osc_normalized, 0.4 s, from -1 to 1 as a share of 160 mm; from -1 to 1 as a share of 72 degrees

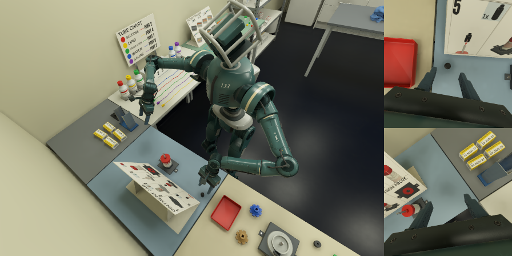R 493 -239 256, 44 -7 -89, -13 -99 1, 75. L 451 266 79, 40 4 -91, 9 -100 0, 54. Base. Camera 664 555 1060, -33 -53 -78, -78 62 -8

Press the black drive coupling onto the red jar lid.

[0.000, 0.000, 0.000, 0.000, -0.002, 0.003, -0.37, 0.023, 0.002, -0.083, 0.000, 0.000, 0.000, 0.02, 0.000, 0.000, 0.000]
